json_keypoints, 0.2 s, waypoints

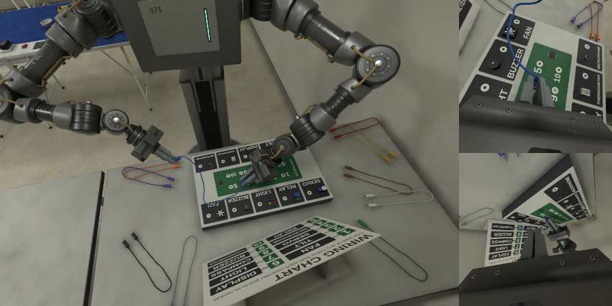R 410 -84 169, 30 70 -64, -92 39 -1, 2. L 456 157 64, 17 -67 -73, -97 -25 0, 10. Base. Camera 862 130 831, -57 -2 -82, 5 100 -6
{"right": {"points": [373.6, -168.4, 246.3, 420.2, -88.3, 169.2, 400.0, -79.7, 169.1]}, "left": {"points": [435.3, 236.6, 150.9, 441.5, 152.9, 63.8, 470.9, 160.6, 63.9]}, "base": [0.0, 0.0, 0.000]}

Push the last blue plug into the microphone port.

{"right": {"points": [373.7, -168.3, 246.0, 419.4, -87.8, 169.0, 401.0, -80.0, 168.8]}, "left": {"points": [435.6, 236.5, 150.9, 433.6, 150.8, 63.6, 479.5, 162.8, 63.7]}, "base": [-0.1, 0.0, 0.001]}
